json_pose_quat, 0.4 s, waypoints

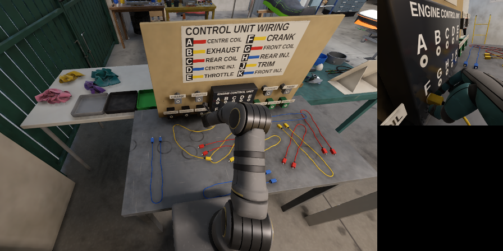R 639 -108 64, 72 6 -69, 8 -100 0, 8, tips 11 26 104, 14 54 105, 6 38 53. Base. Head -8 49. Camera 17 147 706, 65 -9 -75, -14 -99 0
{"arm": {"position": [0.639, -0.108, 0.064], "rotation": [0.017, -0.918, -0.034, -0.394], "gripper": 0.008, "thumb": [0.011, 0.026, 0.104], "index": [0.014, 0.054, 0.105], "middle": [0.006, 0.038, 0.053]}, "base": [0.000, 0.000, 0.000], "head": [-0.141, 0.855]}

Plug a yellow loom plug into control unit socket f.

{"arm": {"gripper": 0.020, "thumb": [0.012, 0.017, 0.105], "index": [0.013, 0.061, 0.105], "middle": [0.005, 0.037, 0.059]}}
